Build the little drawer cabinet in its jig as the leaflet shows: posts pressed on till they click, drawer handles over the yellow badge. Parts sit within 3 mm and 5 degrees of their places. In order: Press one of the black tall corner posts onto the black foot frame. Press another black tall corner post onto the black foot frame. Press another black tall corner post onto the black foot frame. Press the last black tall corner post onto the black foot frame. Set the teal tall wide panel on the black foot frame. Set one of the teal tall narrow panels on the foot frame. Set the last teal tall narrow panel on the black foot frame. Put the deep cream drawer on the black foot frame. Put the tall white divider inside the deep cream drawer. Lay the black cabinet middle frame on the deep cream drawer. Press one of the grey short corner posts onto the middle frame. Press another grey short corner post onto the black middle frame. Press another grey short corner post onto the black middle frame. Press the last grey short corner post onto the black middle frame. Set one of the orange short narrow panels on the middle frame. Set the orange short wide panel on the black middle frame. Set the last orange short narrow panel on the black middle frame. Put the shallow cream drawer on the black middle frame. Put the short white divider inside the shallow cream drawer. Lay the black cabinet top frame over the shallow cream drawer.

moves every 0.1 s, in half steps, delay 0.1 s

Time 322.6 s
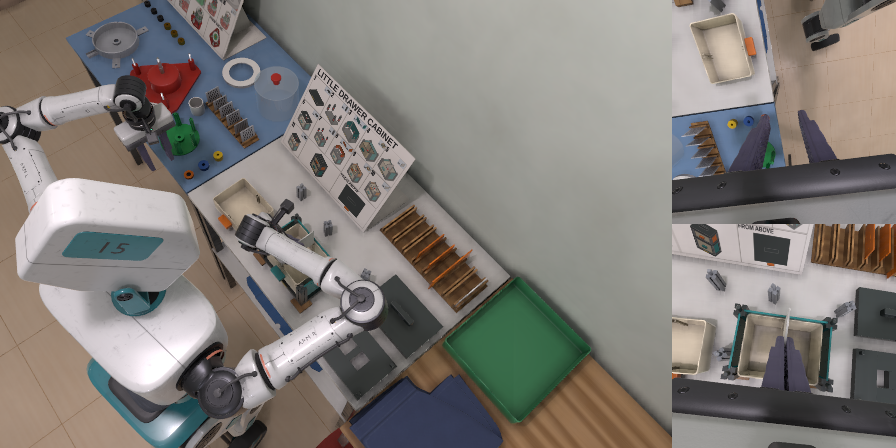C564 R491817387535589529565500424002e527744323 L397794433500600500424500435044e327751423

hold
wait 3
R500506498e498494500
R500512498
R500520500
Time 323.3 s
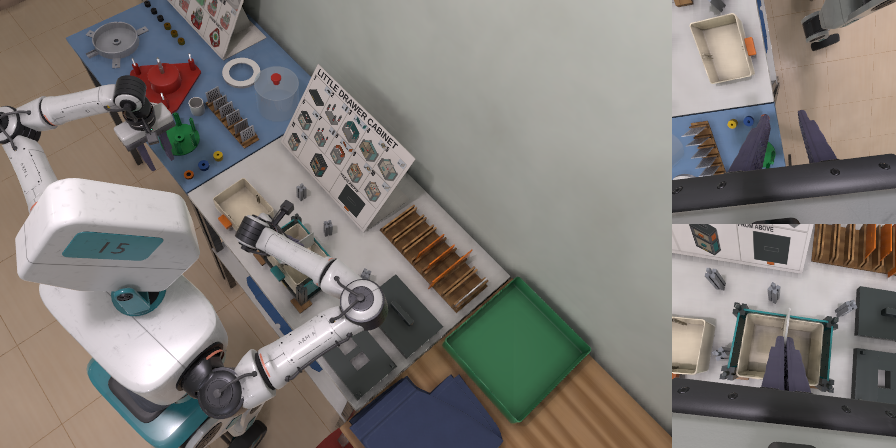C564 R491818386535589529565500424002e527744323 L397794433500600500424500435044e327751423

R500528500
R500534500
R500538500
R500540500
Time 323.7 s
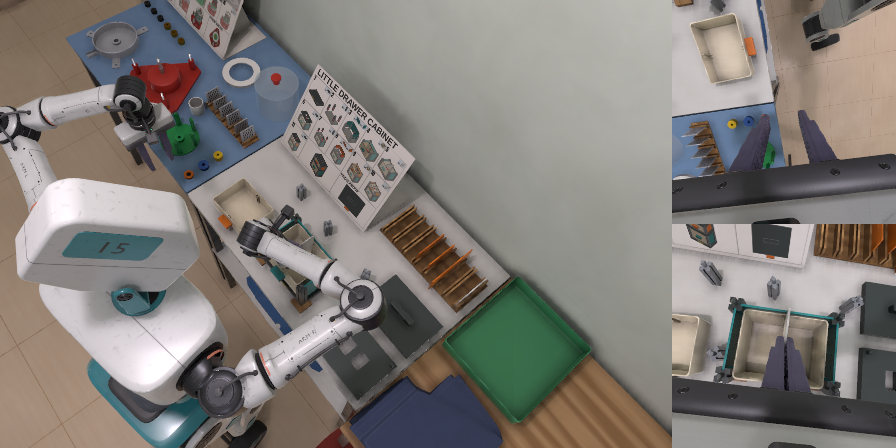C564 R491825386535589529565500424002e527747324 L397794433500600500424500435044e327751423

R500540500
R500536500
R500530500
R500520500
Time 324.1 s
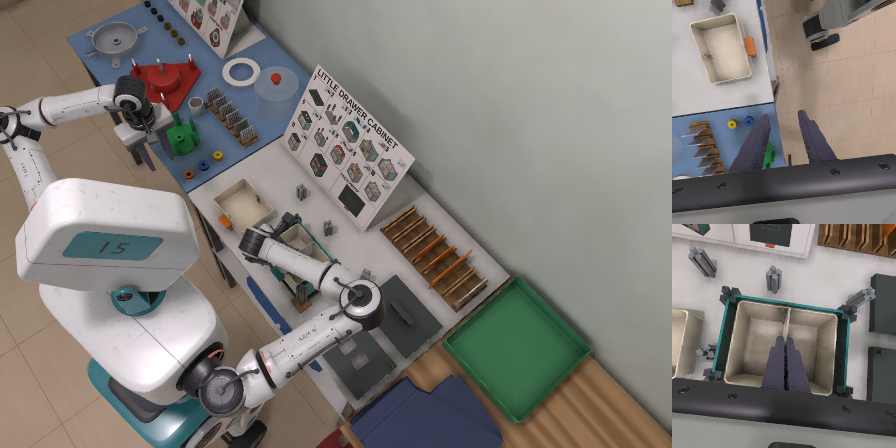C564 R491833387535589529565500424002e527752326 L397794433500600500424500435044e327751423

R500512500
R500506500
R500504500
hold
hold
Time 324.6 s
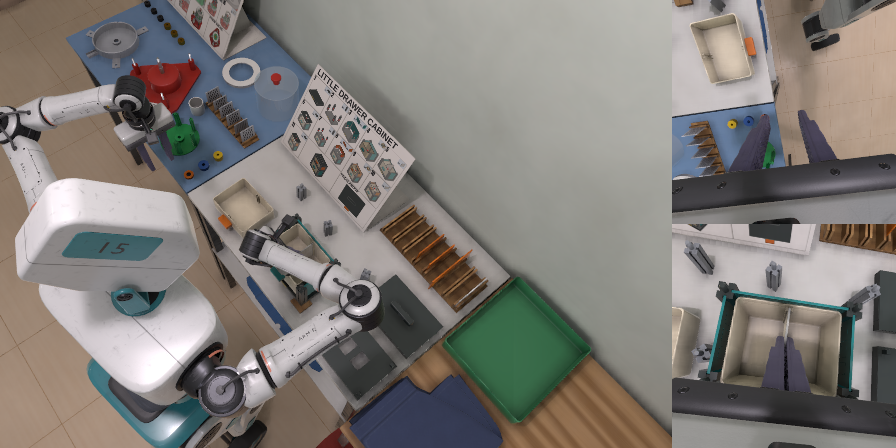C564 R491835387535589529565500424002e527754326 L397795433500600500424500435044e327751423

hold
hold
hold
R500502500500500500536
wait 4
R500496500
R500486500
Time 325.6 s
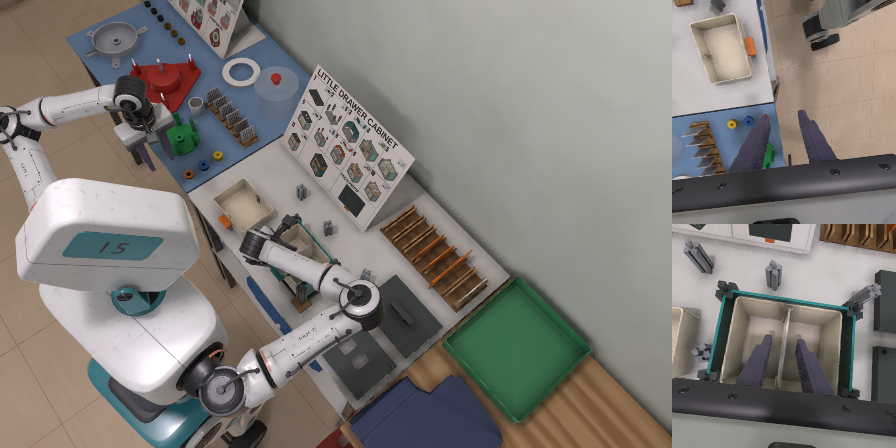C564 R491836387535589529565500424038e527754326 L397795433500600500424500435044e327751423

R502472500
R502450498e499466492
R505436491
R517444472496500504500
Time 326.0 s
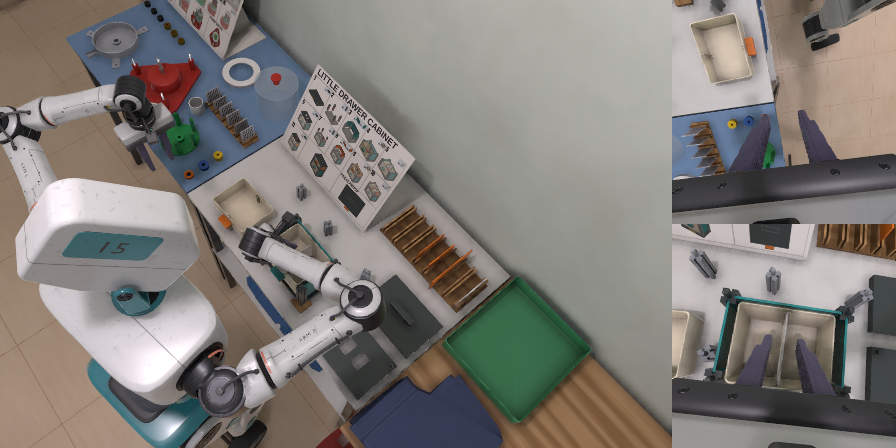C564 R491829386535589529565500424038e527750325 L398794433500600500424500435044e327751423

R533464447491500509500
R549486421487500513500
R561502404485500515500
R566508395486502517500e537512360
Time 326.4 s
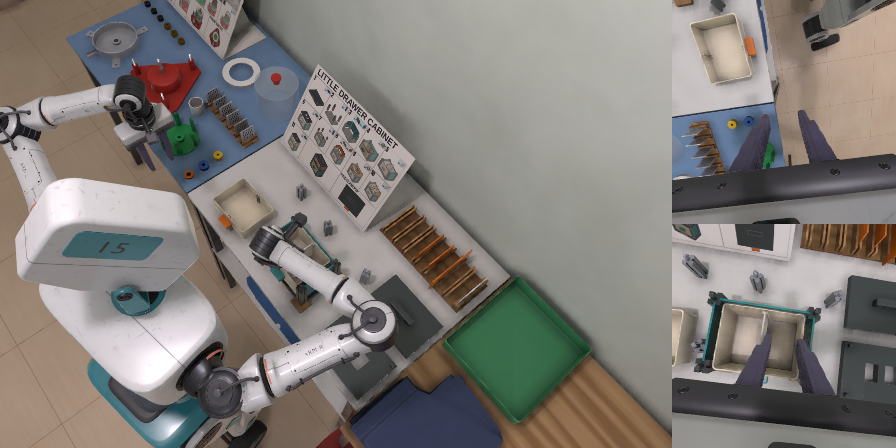C564 R498820375529592525565500424038e534746310 L397795433500600500424500435044e327751423

R566512393486502517500e520512357
R566512393484500518500
R566512393484500518500
R566516393483500516500
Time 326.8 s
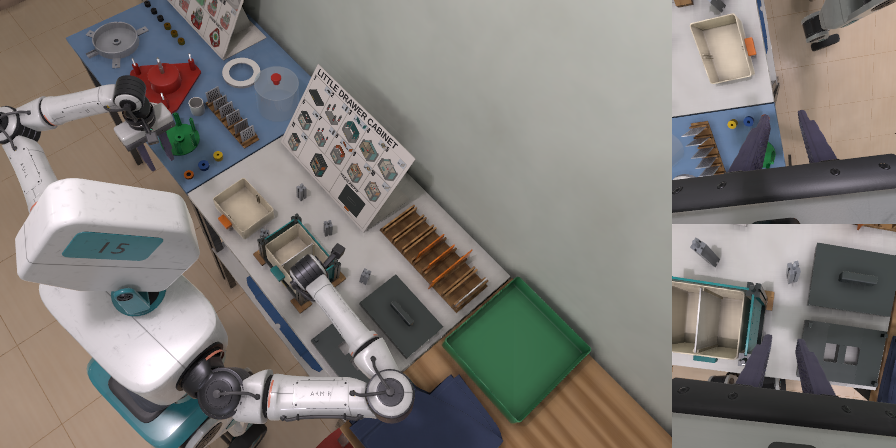C564 R512823352516598514565501424038e539750278 L397795433500600500424500435044e327751423

R564522395483500516500
R556536410485502513500
R545552429489502511500
R528564457493500507500
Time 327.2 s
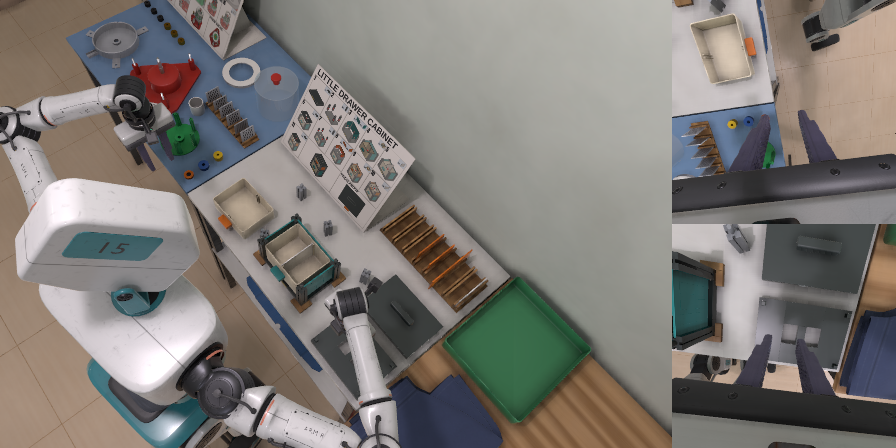C564 R527829328502600503564501423038e533759250 L397794433500600500424500435044e327751423

R512566479
R505552493498500500500
R502534498
R500516500
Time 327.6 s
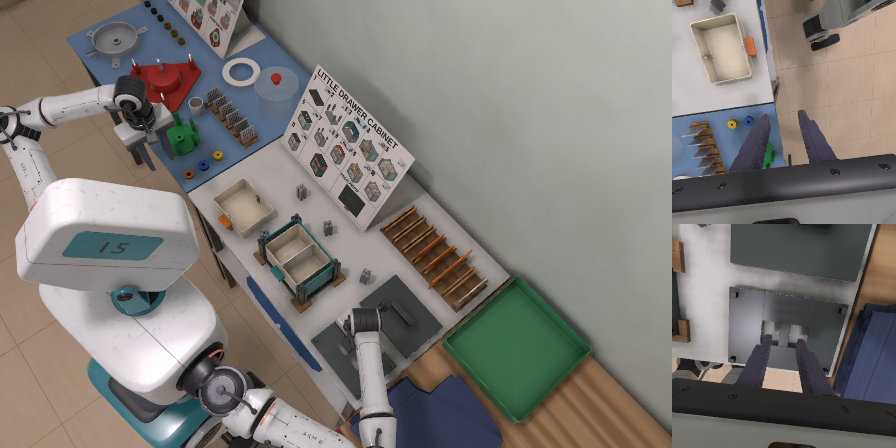C564 R530842323500600500564500423038e533761249 L397794433500600500424500435044e327751423

hold
hold
hold
hold
R502510502
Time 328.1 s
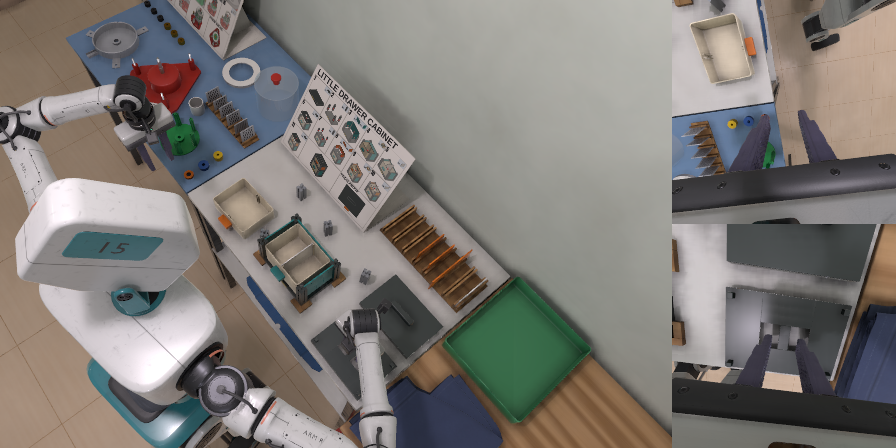C564 R530843323500600500564500423038e533761249 L397794433500600500424500435044e327751423

R502520504
R502530502
R500534502500500498500
R500530500e507500511
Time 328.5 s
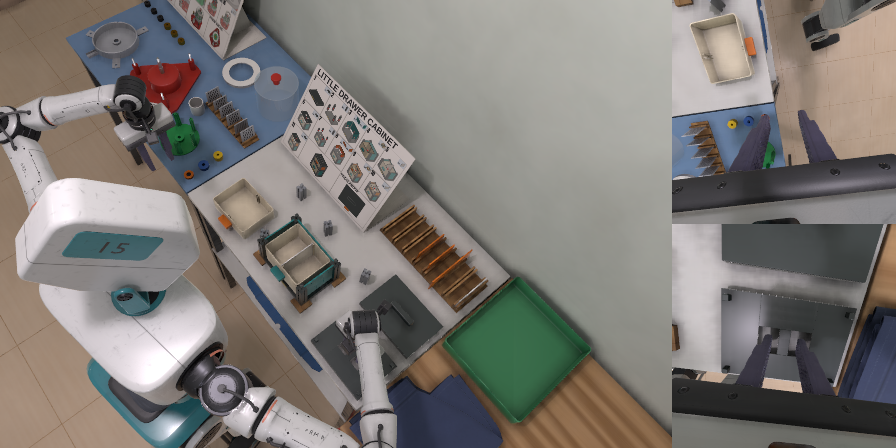C564 R530848324500600500564500423038e533762251 L397794433500600500424500435044e327751423

R500522500500500500500
R502512502
R500504500
hold
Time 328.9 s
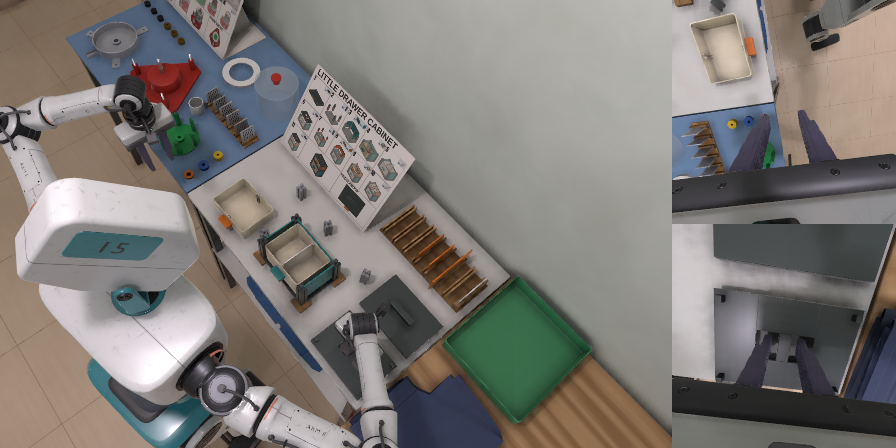C564 R531852324500600500564500423038e534762253 L397794433500600500424500435044e327751423

hold
hold
R500500500500500500462
hold
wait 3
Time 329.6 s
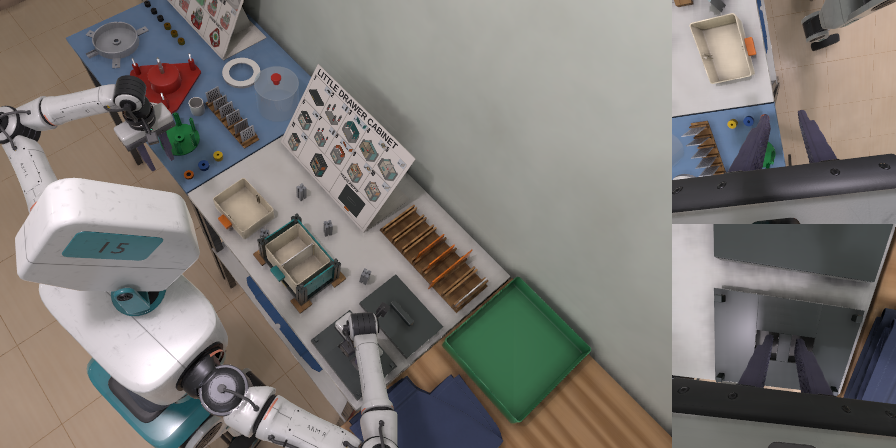C564 R530852324500600500564500423023e534762252 L397794433500600500424500435044e327751423

hold
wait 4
R500484500
R500466500
R500436500
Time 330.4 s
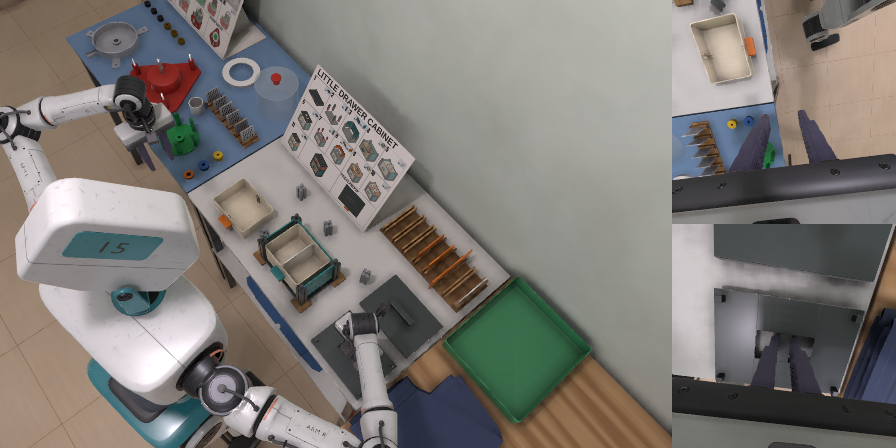C564 R530851324500600500564500423017e534762252 L398795433500600500424500435044e327751423

R498412500
R496396504
R489394513
R469408535e516470539
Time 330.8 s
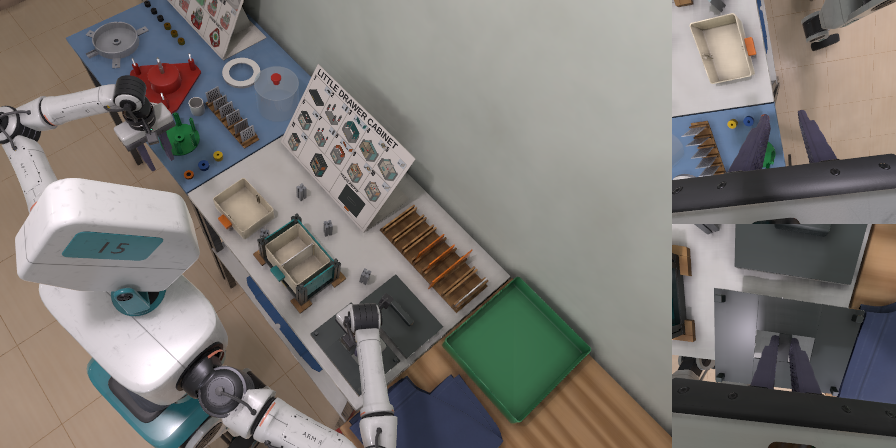C564 R530830325501600501564500423017e533758250 L397794433500600500424500435044e327751423

R448428561e525458576
R429452581
R421470592
R417478596
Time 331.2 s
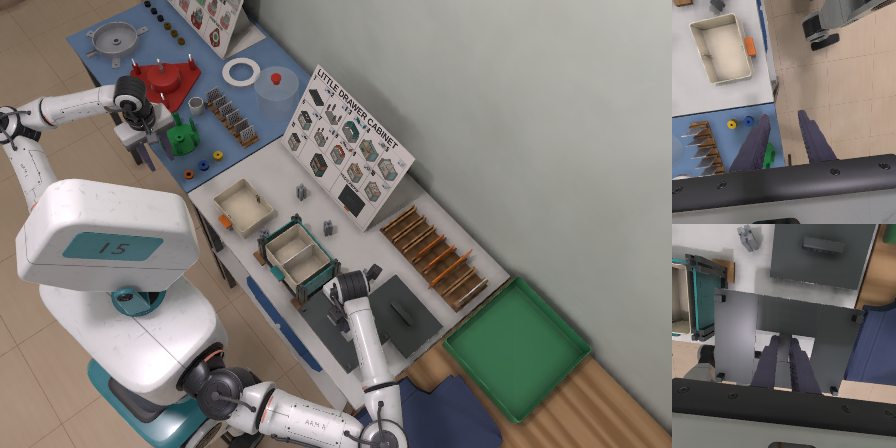C564 R517816339501600499564499423017e539749271 L397795433500600500424500435044e327751423

R415480597
R415480599e488464626
R417480598
R421486594
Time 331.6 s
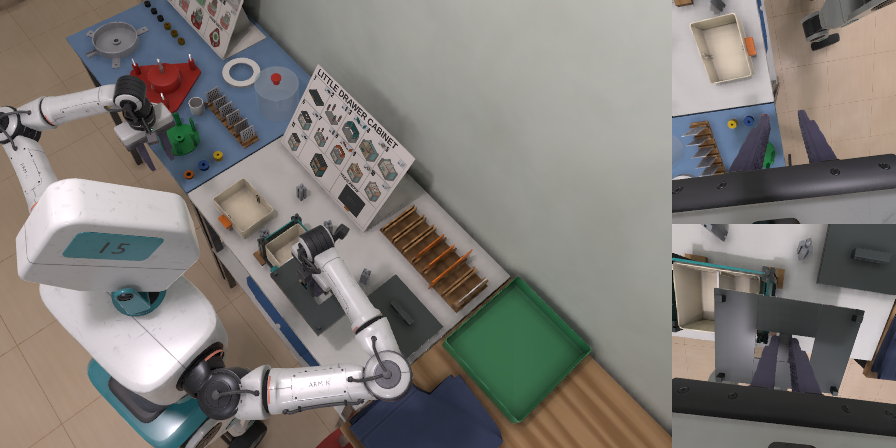C564 R499811360501600499564499423017e536741300 L398794433500600500424500435044e327751423

R424494586
R442512568
R460530548
R480536526
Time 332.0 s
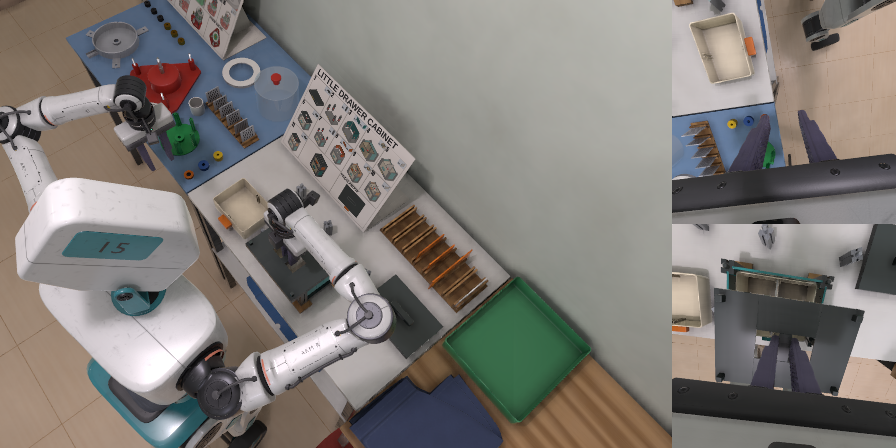C564 R485811376501600499564498423017e530740317 L397795433500600500424500435044e327751423

R495530509
R502516502
hold
hold
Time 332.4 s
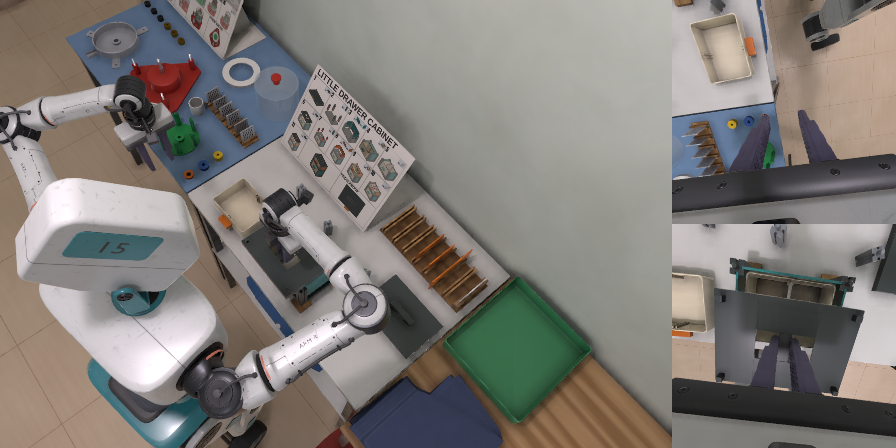C564 R482817379500600500564500423017e528743321 L398794433500600500424500435044e327751423

hold
hold
R506500503
R513500509
R522504516
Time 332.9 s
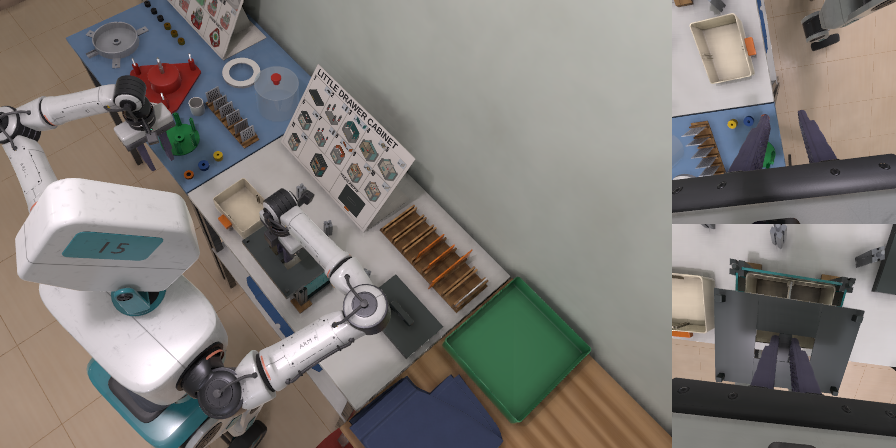C564 R483817380500600500564500423017e528743321 L397794433500600500424500435044e327751423

R526506522
R529510525
R528512523502498500500
R520510516
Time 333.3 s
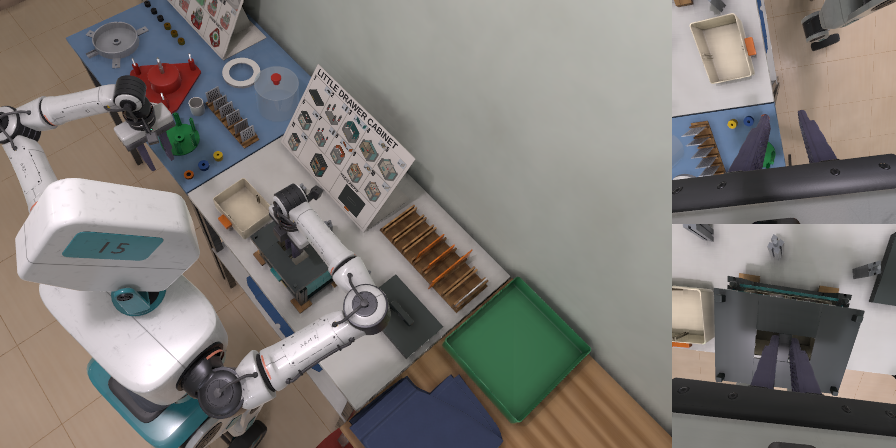C564 R488819384500600500564500423017e528745321 L397794433500600500424500435044e327751423

R511508507
hold
R500500502
hold
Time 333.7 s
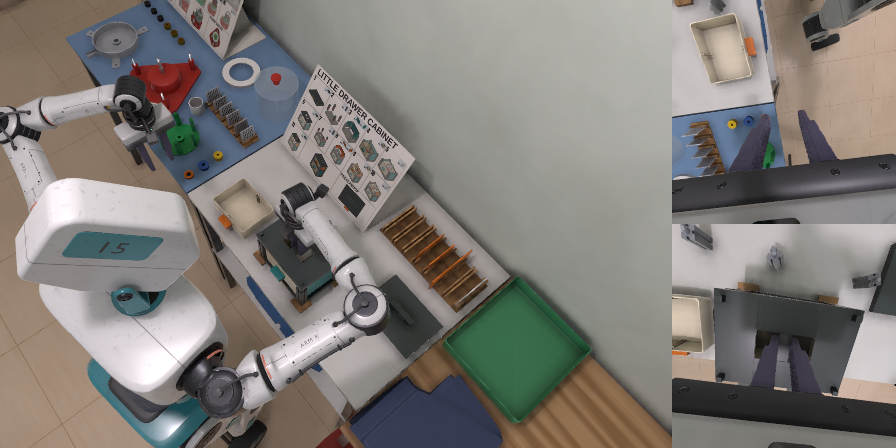C564 R491821386500600500565500424017e529747321 L397794433500600500424500435044e327751423

R500500500
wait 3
R500502500500502500500
R500504500
R500508500
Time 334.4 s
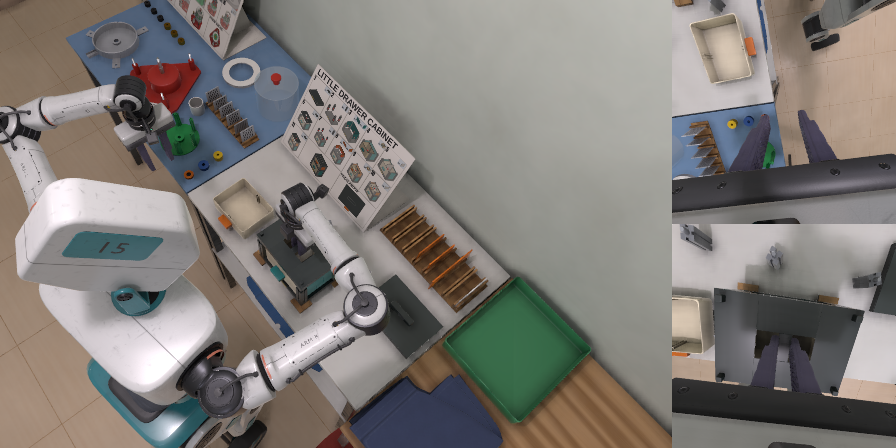C564 R491821386500600500564500423017e529747321 L397794433500600500424500435044e327751423

R498510500
R498510500
R500508500
R500510500
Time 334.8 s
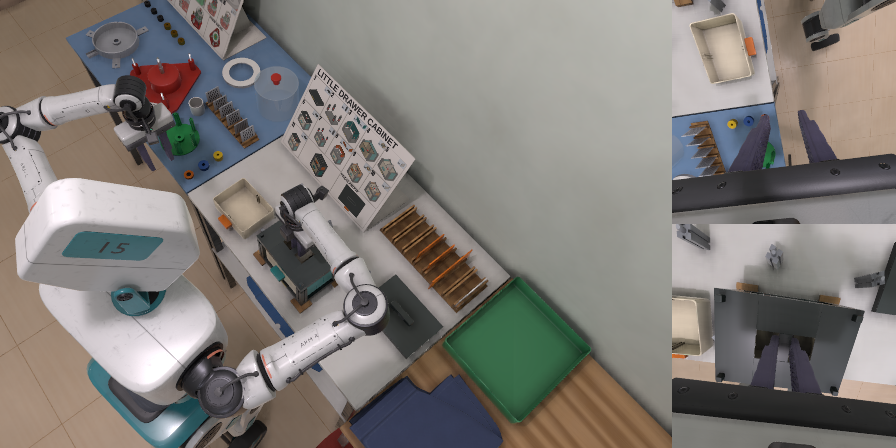C564 R491823386500600500564500423017e529748322 L397794433500600500424500435044e327751423

R500510500e498498502
R500510500
R500506500
hold
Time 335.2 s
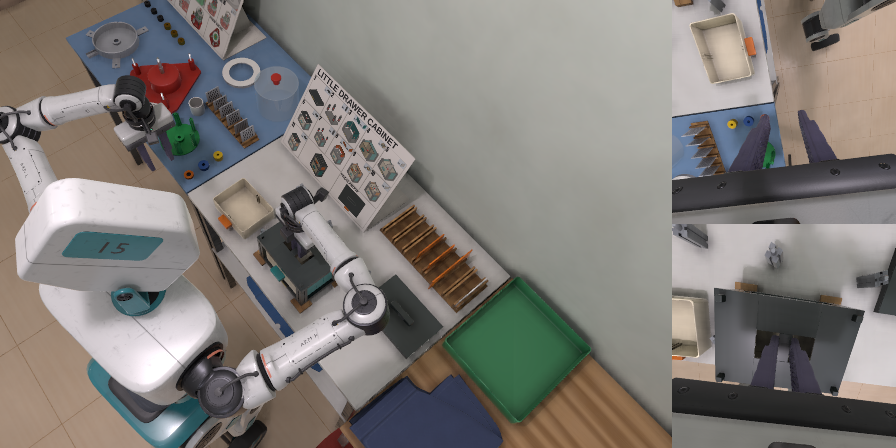C564 R491825386500600500564500423017e529748322 L397794433500600500424500435044e327751423

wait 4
R500504500500500500527
R500502500
hold
hold
hold
R500498500
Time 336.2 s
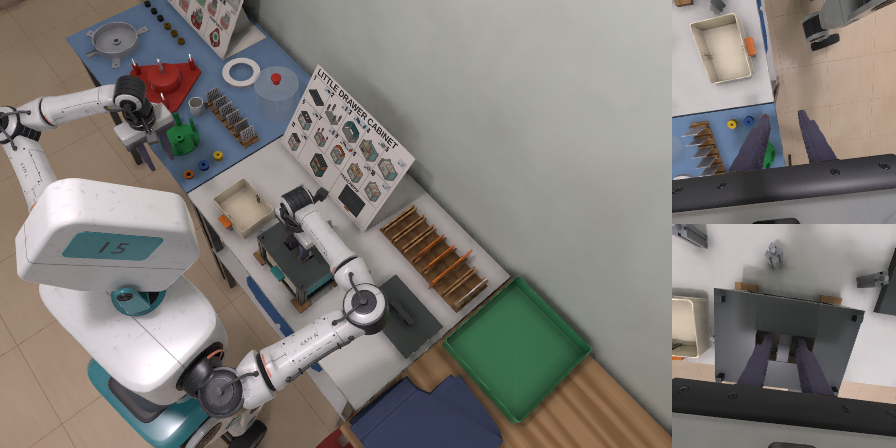C564 R491825386500600500564500423044e529748322 L397795433500600500424500435044e327751423

R500488500
R500474500
R502460504500502500500
R509454511500506500500
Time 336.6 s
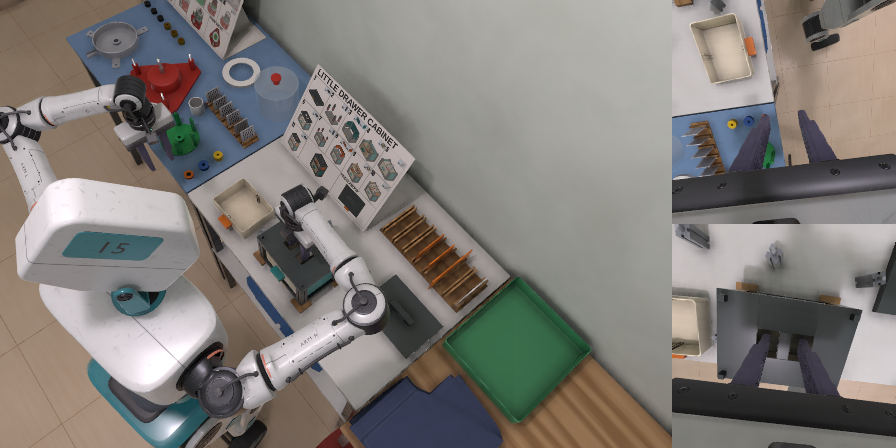C564 R491823386500600500564500424044e528747322 L397794433500600500424500435044e327751423

R521464530500512500500
R535482549500520500500
R549502570500528500500
R558520581500534500500
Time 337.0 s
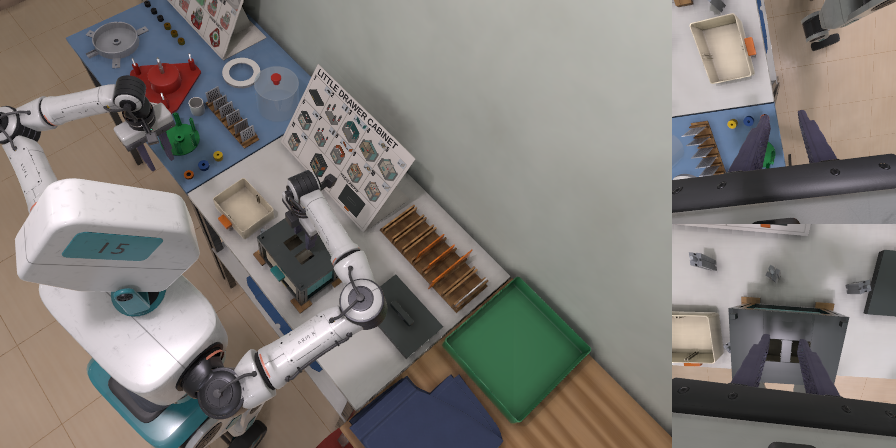C564 R495815393500600500557500418044e526744324 L397794433500600500424500435044e327751423

R556532581500534500500
R551540573502532498500
R537548555502524498500
R523550534502514498500
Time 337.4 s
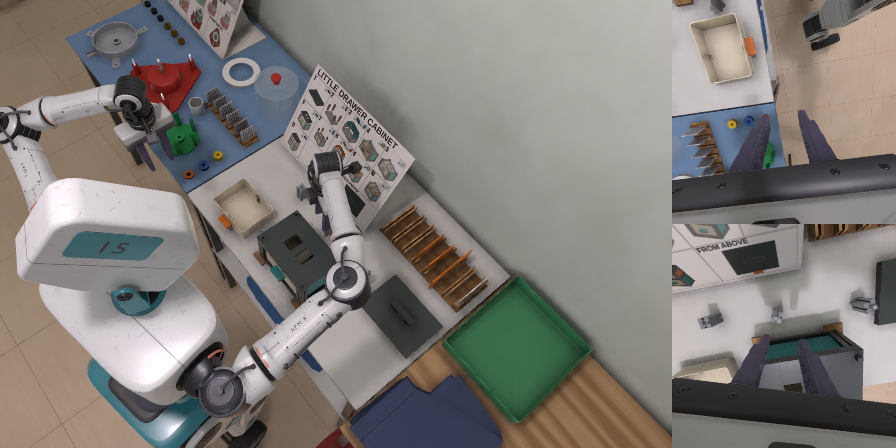C564 R507821410500600499534499406044e518750336 L397794433500600500424500435044e327751423

R514542517
R505530506
R500516500
hold
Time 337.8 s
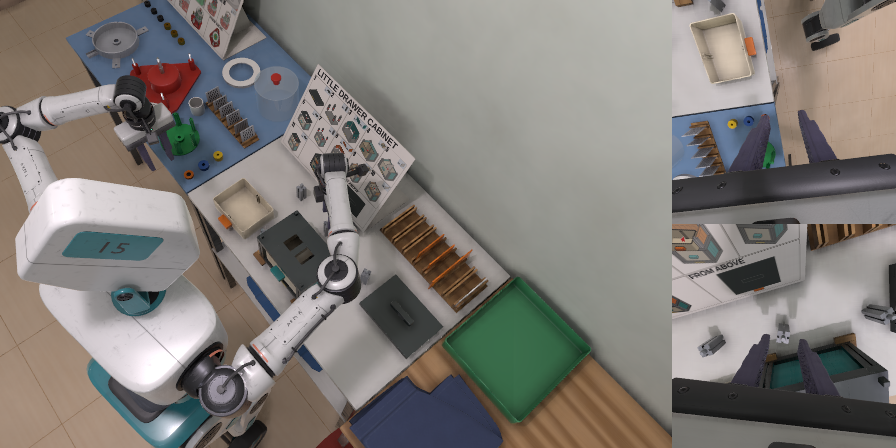C564 R511830414500600499528499404044e515755340 L398794433500600500424500435044e327751423

hold
hold
hold
R498508502
R498520502
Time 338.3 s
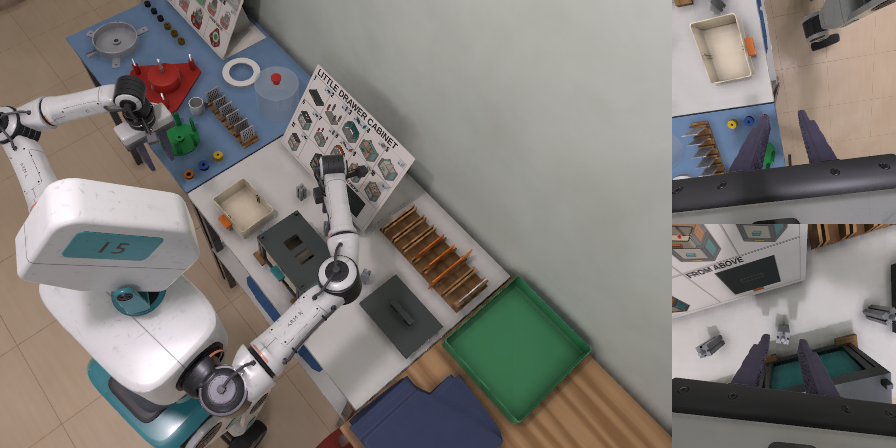C564 R511831414500600500528500404044e515756340 L397794433500600500424500435044e327751423

R498534502500500502500
R500542500
R500548500
R500546500
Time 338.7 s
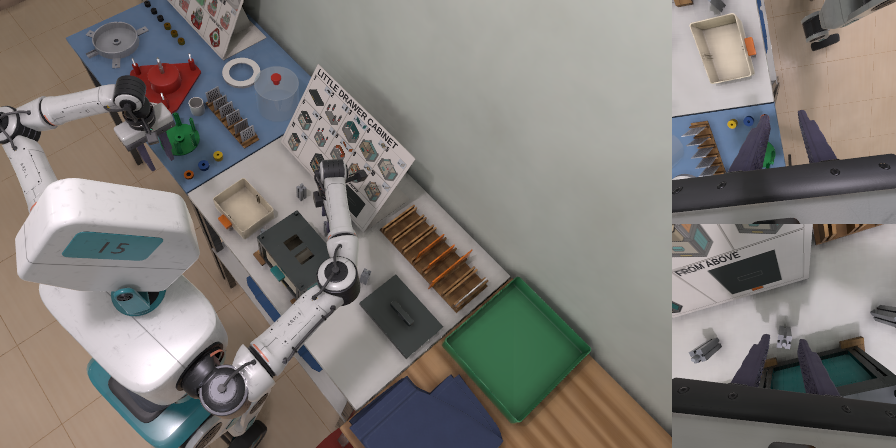C564 R510837415499600500528500404044e515759340 L397794433500600500424500435044e327751423

R500536500
R500524500
R500512500
hold
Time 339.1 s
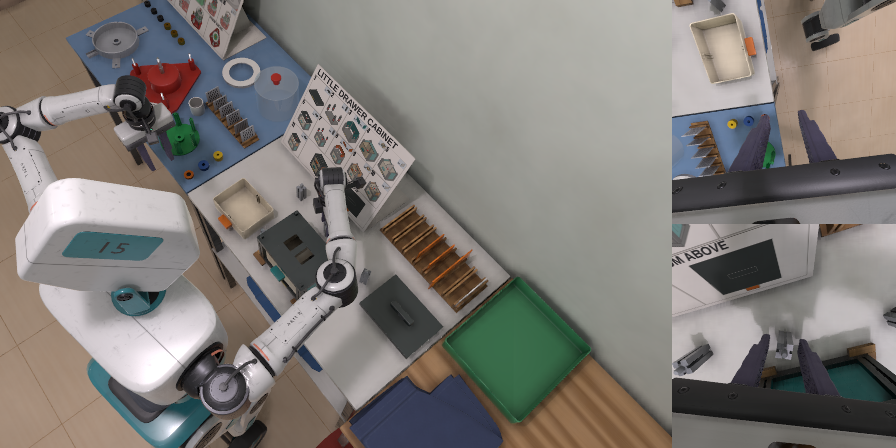C564 R510846415499600500528500404044e514764341 L397794433500600500424500435044e327751423

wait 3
R500500500500500500460
R500500500500500500460
R500500500500500500460
R500500500500500500468
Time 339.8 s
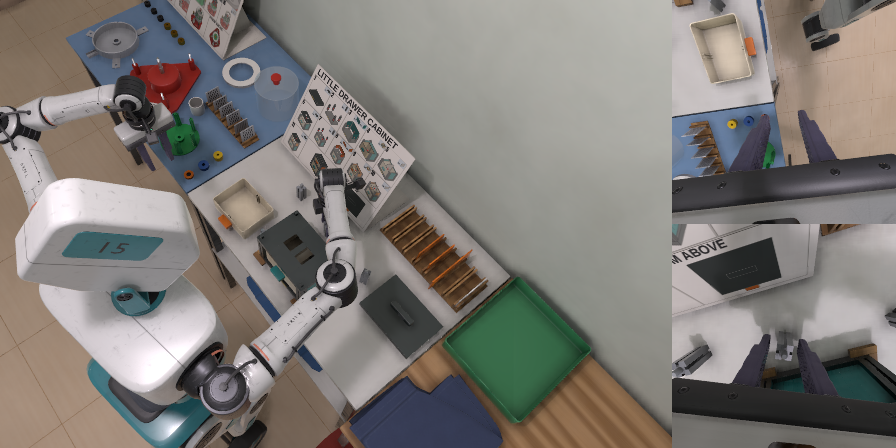C564 R510846415500600500528500404032e514764341 L397794433500600500424500435044e327751423

hold
hold
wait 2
R500482500
R500460500
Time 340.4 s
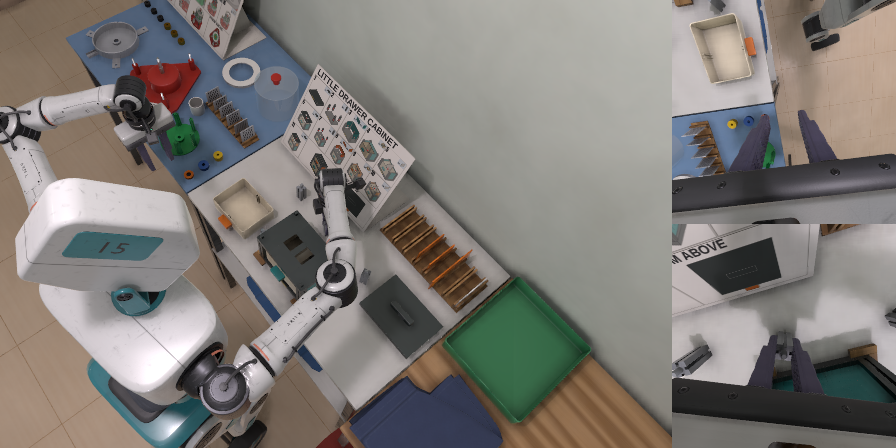C564 R510846415500600500528500404021e514764341 L397794433500600500424500435044e327751423

R502430496500498500500
R503406486500496500500
R504390461500488500500
R510388435498478500500
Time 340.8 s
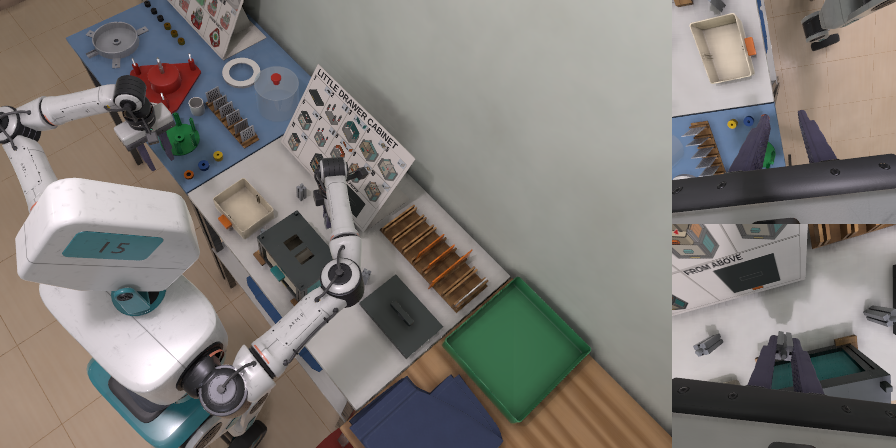C564 R511828412500600501531501405021e517756338 L397795433500600500424500435044e327751423

R514398412498472502500e551440421
R514412400498468502500e548446413
R514426400496468500500
R511442410496472500500
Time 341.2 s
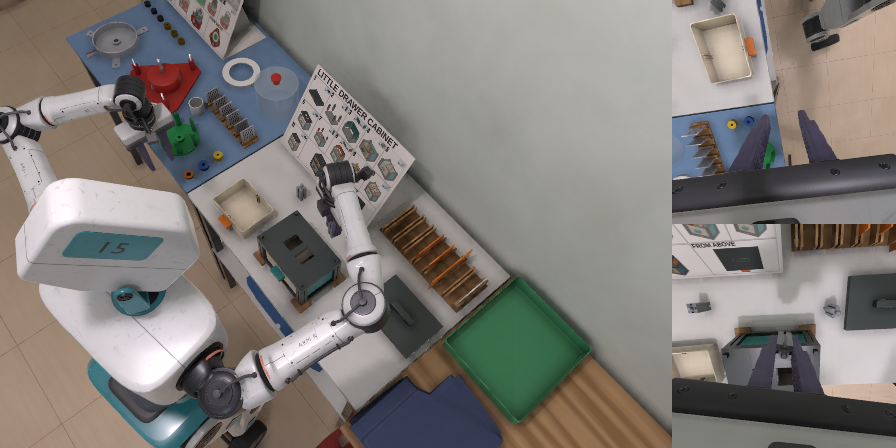C564 R514805391501600501553501415021e530741316 L398794433500600500424500435044e327751423

R509470429496476502500
R507498449498482502500
R503520472498490500500
R501528490
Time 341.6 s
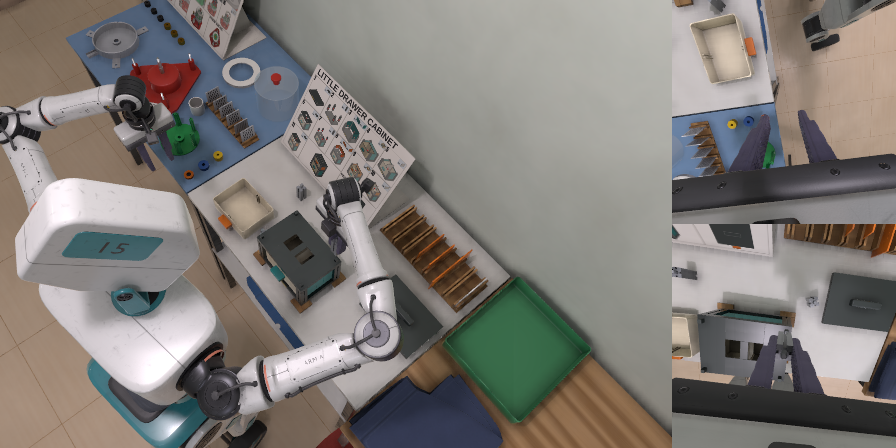C564 R516802379500600501564501423021e534740307 L398794433500600500424500435044e327751423

R502518498
R502506500
hold
hold
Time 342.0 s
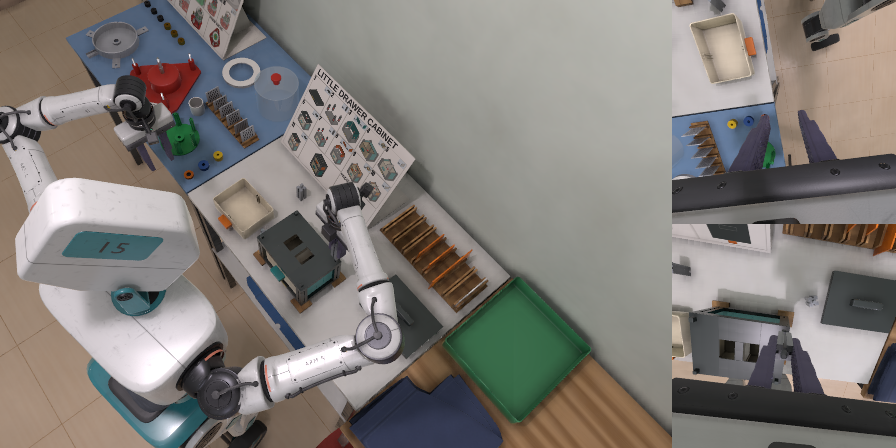C564 R516805379500600500565500424021e534741306 L397794433500600500424500435044e327751423

hold
R500502500
R500504502
R500506502
R500508502
R500508500
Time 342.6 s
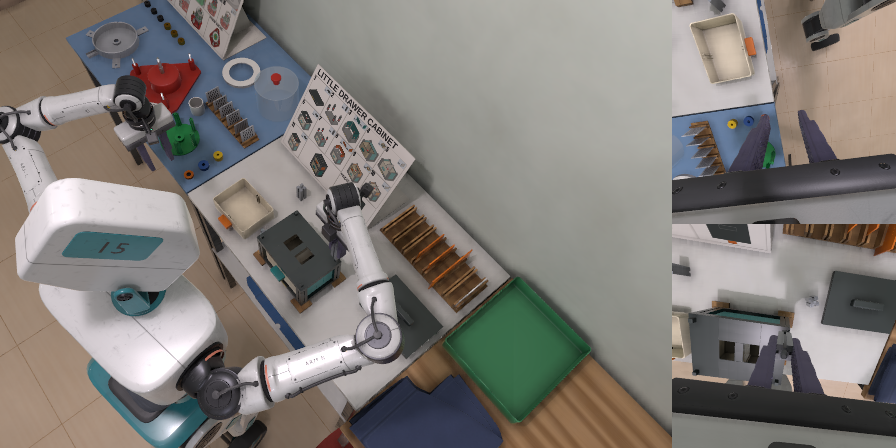C564 R516806379500600500564500424021e534742306 L397794433500600500424500435044e327751423

R500510500
R500510500
R500510500
R500510500
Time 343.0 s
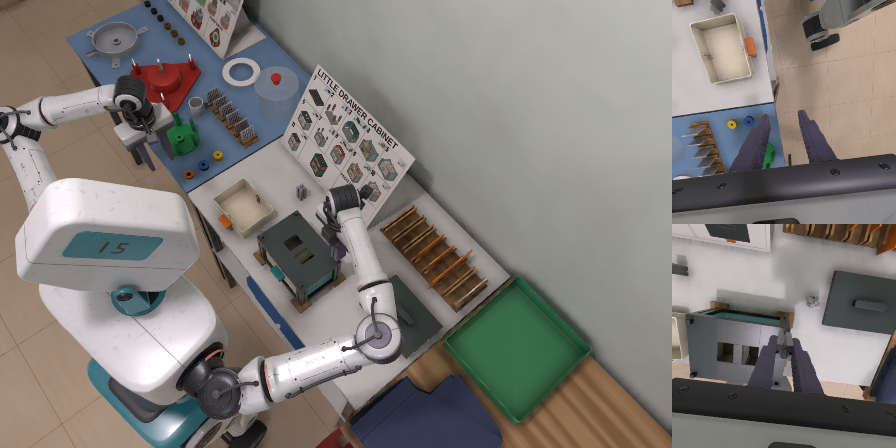C564 R516808379500600500564500424021e535743306 L397794433500600500424500435044e327751423

R500510500
R500510500
R500510500
R500510500
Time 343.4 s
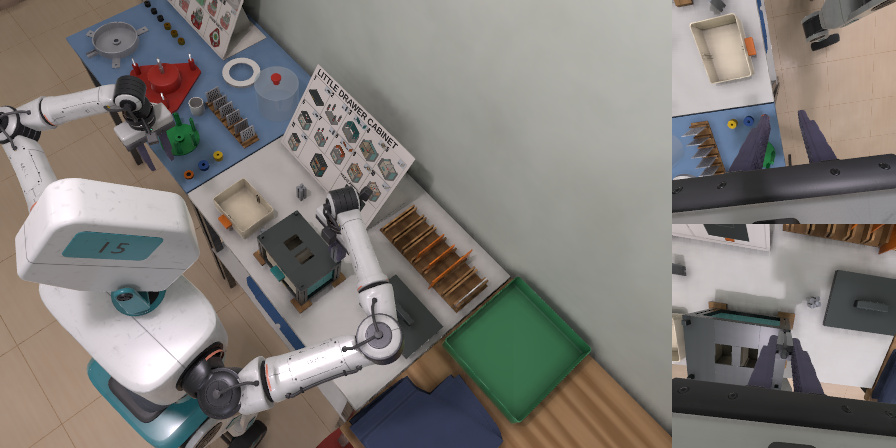C564 R516810379500600500564500424021e535744306 L397794433500600500424500435044e327751423

R500510500
R500510500
R500510500
R500510500
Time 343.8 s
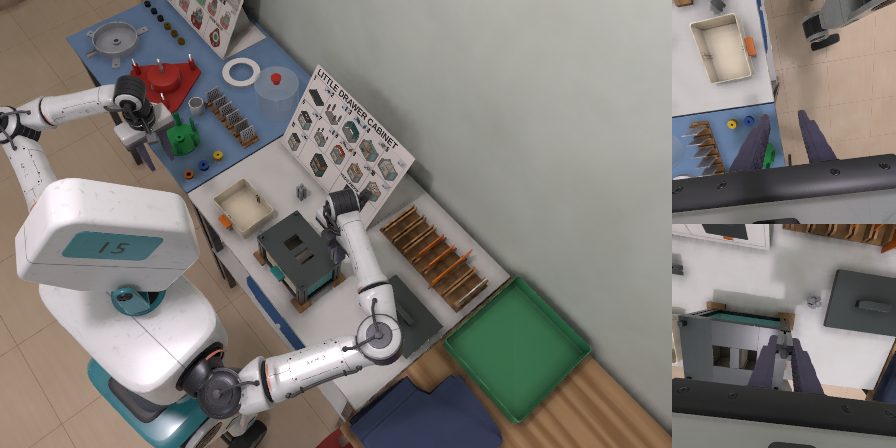C564 R516812379500600500564500424021e535745306 L397794433500600500424500435044e327751423

R500510500
R500510500
R500510500
R500510500
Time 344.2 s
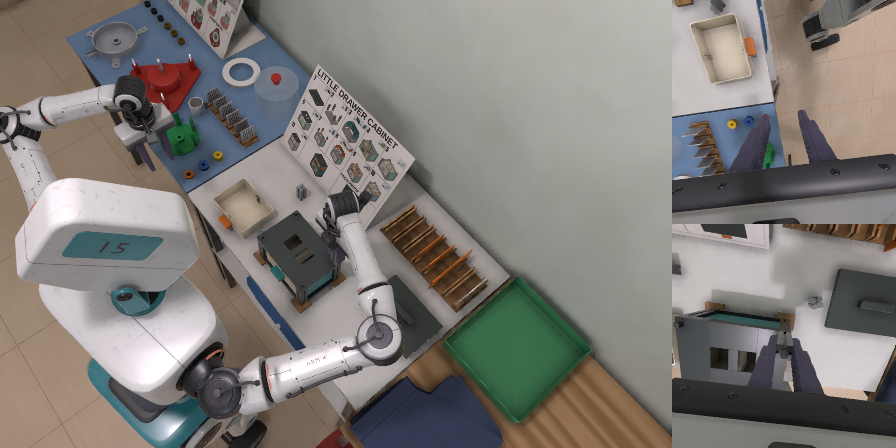C564 R516814379500600500565500424021e535746306 L397794433500600500424500435044e327751423

R500510500
hold
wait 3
R500510500500500500523 L514506495500498500500
R500508500 L531512489500494500500
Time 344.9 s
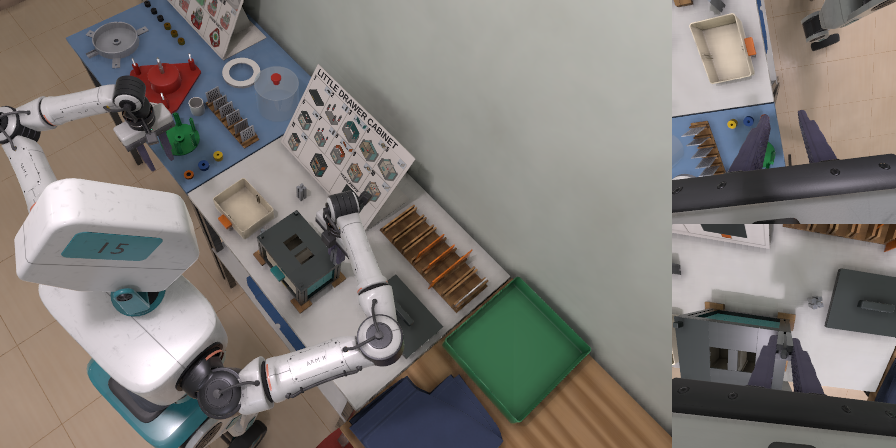C564 R516814379500600500565500424021e535746306 L397794433500600500424500435044e327751423

L556522478500490502500e542480522
L577530468500486500500e563474528
L597536461500482500500
R500496500 L608542455500478498500
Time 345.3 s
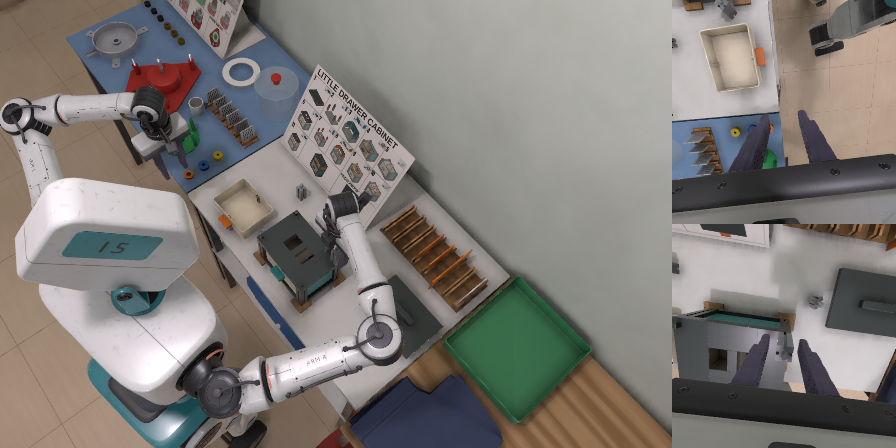C564 R516816379500600500565500424044e535746307 L409799428499600500429500430044e336747428

R500484500 L614544455500478498500
R500468500 L616544453500478498500e621488520
R502442500 L616546453500478498500e624492510
R502424496 L616546453500478498500e625500500
